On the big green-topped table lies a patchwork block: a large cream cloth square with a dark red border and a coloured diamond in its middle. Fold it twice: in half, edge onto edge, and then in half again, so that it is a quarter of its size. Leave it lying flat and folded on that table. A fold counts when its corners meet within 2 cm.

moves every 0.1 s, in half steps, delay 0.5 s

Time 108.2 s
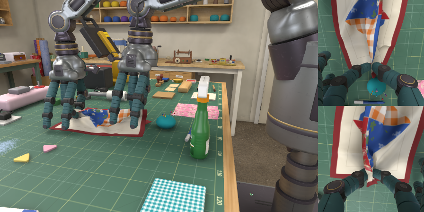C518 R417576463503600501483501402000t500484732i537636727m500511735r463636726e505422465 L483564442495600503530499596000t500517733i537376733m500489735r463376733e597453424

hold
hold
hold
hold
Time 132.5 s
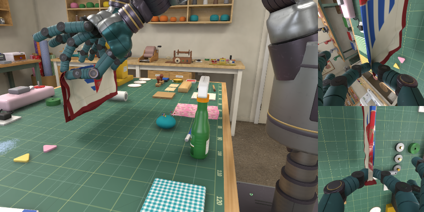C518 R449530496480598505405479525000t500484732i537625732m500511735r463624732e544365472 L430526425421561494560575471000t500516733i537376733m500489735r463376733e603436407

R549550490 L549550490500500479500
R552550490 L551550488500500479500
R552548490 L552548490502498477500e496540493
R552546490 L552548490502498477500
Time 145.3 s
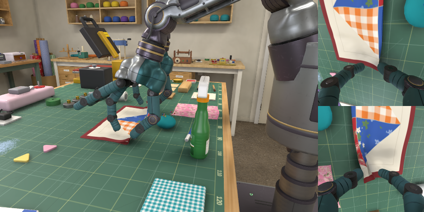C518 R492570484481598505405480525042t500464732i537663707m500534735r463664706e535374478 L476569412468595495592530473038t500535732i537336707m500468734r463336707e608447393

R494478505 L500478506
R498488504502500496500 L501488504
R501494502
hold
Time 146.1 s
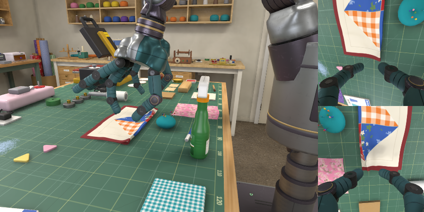C518 R492557484494600502404494526043t500463732i537664707m500535735r463664707e542367470 L477555412471596496592527473039t500535732i537336707m500467734r463336707e608441393

R466510460499500496500
R456514448498500494500
R455516444498500494500
R456518445499500496500
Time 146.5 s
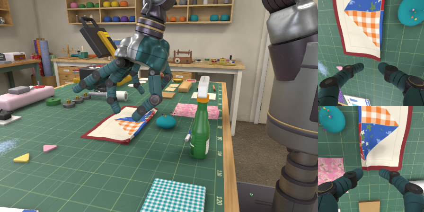C518 R492557484494600502404493526043t500463732i537664707m500535735r463664707e542368469 L477555412471596496592527473039t500535732i537336707m500467734r463336707e608441393

R459522449499500498500
R465528453497498500500
R477536470
R489542483
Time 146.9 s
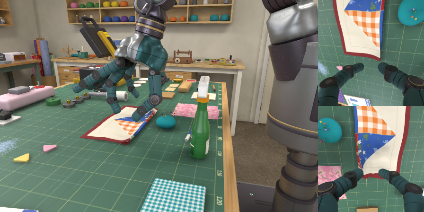C518 R484560474498600501404498527043t500463732i537664707m500534735r463664707e535374461 L477555412471595496592527473039t500535732i537336707m500467734r463336707e608441393

R495538494
R500530497
R501518502 Li500499499
R504508502 Li500500499
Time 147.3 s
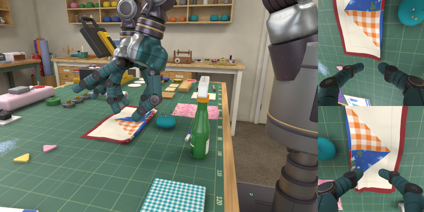C518 R475566464502600500404502526043t500463732i537664707m500534735r463664707e528383454 L477555412471595496592527473039t500535732i537336707m500467734r463336707e608440393

R503500500 Li500501500
R503500500500500500500m500501500 Li500501500
Li500499500
hold
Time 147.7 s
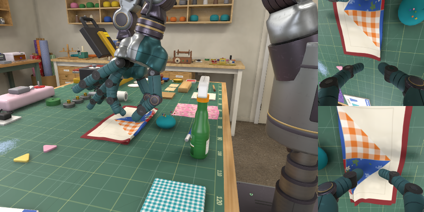C518 R473575462501600500403501526043t500463732i537664707m500534735r463664707e524389453 L477555411471596496592527473039t500535732i537336707m500467734r463336707e608440393

hold
R507500502498502501500
R513500502
R516500500500504500500m500501501
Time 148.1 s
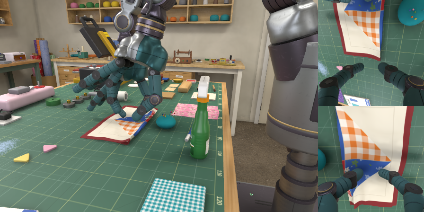C518 R473576462501600500403501526042t500463732i537664707m500534734r463664707e524389453 L477555412471596496592527473039t500535732i537337707m500467734r463336707e608441393

R517500501
R517500501500502500500
R517500501500502500500
Rm500499500
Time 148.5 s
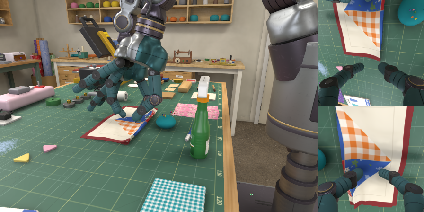C518 R474576462501600500404501527042t500464732i537664707m500534734r463664707e524388454 L477555412471596496592527473039t500535732i537336707m500467734r463336707e608441393

hold
Rt500498500
hold
R507498502m500499500
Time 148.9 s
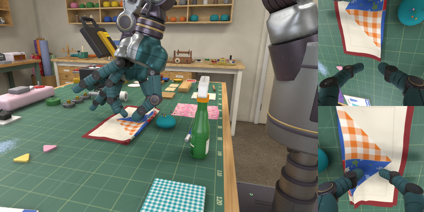C518 R476576461500600500404500529043t500464732i537664707m500535735r463664707e525387454 L477555412471596496592527473039t500535732i537336707m500467734r463336707e608441393

R507488502t500498501
R505476503t500495501m500503500
R502460509t500491500m500509500
R503450513500498500500t500487500m500514500
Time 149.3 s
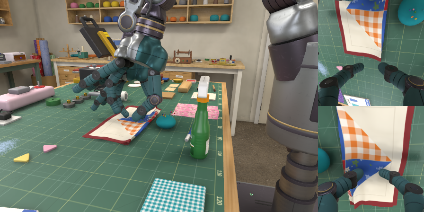C518 R477576461500600500404500529043t500464732i537664707m500535735r463664707e525387454 L477555412471596496592527473039t500535732i537336707m500467734r463336707e608441393

R505448522500488500500t500486500m500515500
R506450532500474500500t500490500m500510500 L504496502500500500500
R505456543502452499500
R507466552502432499500 L503496503
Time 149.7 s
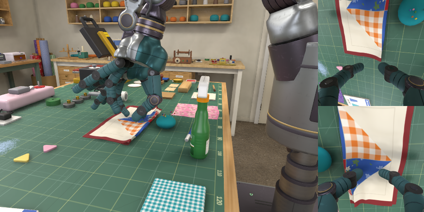C518 R477573462501600500404501529047t500460732i537664707m500536735r463664707e528384454 L477555412471596496592527473039t500535732i537336707m500467734r463336707e608441393

R508476559502422499500
R508482562502416499500
R509488563502414499500
R508494562500416500500
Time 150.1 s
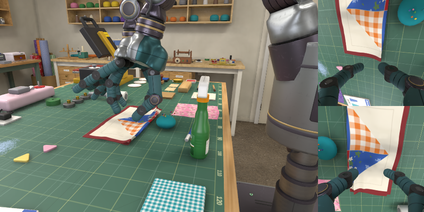C518 R478562467499600500401500515076t500447732i537664707m500551735r463664707e533376461 L477555412471596496592527473039t500535732i537336707m500467734r463336707e608441394

R507500557500416500500
R506502550501416502500
R507504539501416502500 L498502501
R506504529501416502500 L494506502500500503500
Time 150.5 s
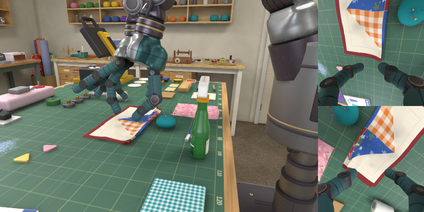C518 R479558479500600500412500453078t500446732i537664707m500552735r463664707e535373474 L477555412471596496592527473039t500535732i537336707m500467734r463336707e608441394

R504506526501416502500 L490514503500498506500e494528505
R505510525500416500500 L486518502498498510500e496528501
R505512522500416500500 L483520501498500510500e494524508
R504516520501416502500 L483520504499502511500
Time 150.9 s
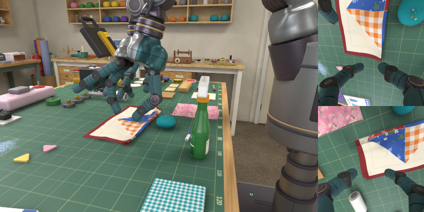C518 R480559490500600500461500408078t500445732i537664707m500552735r463664707e536374485 L477555412471596496592527473039t500535732i537336707m500467734r463336707e608441394

R503516516500416503500 L483518504499500511500
R505518512498420501500 L484518503498500510500
R503520510498440501500 L490512503498500507500
R502520506500466503500 L494506502500500506500
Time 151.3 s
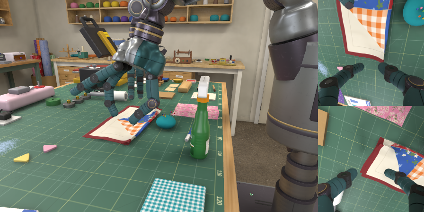C518 R481561496501600500527500404078t500445732i537664707m500552735r463664707e535376493 L474560412467594495591530473039t500535732i537336707m500467734r463336707e607445394

R501510502500486503500 L498500501
R506500500 L503498500
hold
hold
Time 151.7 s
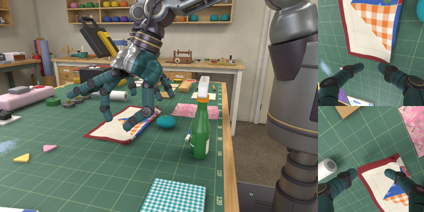C518 R481566499501600500579499439078t500445732i537664707m500552735r463664707e533380500 L469565413462592494589535473039t500535732i537336707m500467734r463336707e606448395

R502502499499504498500 L503500503
R500510497 L503508503
R502516496497504497500 L503516503
R503518495497506497500 L503518500
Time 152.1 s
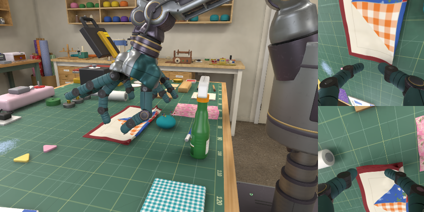C518 R481568499500600500586500448078t500445732i537664707m500552735r463664707e533381501 L468566413460592494589537473039t500535732i537336707m500467734r463336707e607448395

R503518497499506498500 L503518500
R503518497 L504514502
R502512499500502500500 L504510502
R503506500 L504506502
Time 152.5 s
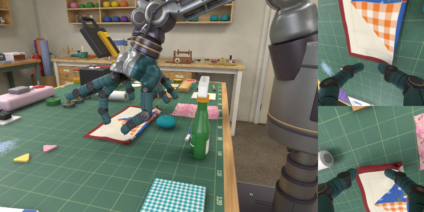C518 R481570498501600499584499446078t500445732i537664707m500552735r463664707e531383501 L468567413460592494589537473039t500535732i537336707m500467734r463336707e606449396

L504502502
R504500502
Lt500501500
hold
